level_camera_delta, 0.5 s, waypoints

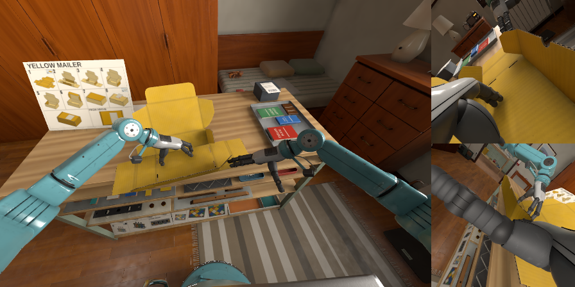R 153 505 309, -13 99 1, -98 -13 14, 96, tips 122 1 32, 27 144 97, 5 152 103. L -158 498 366, 2 100 2, -92 3 -39, 96, tips 16 12 122, 21 -106 124, 4 -106 125. Base. Head -4 48. Camera 1333, 0 74 67, 100 0 0

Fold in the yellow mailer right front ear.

R449467536500474480500t500500500i500500500m497504494 L498513497498501501492t496494501i500500500m502508502 B500500500
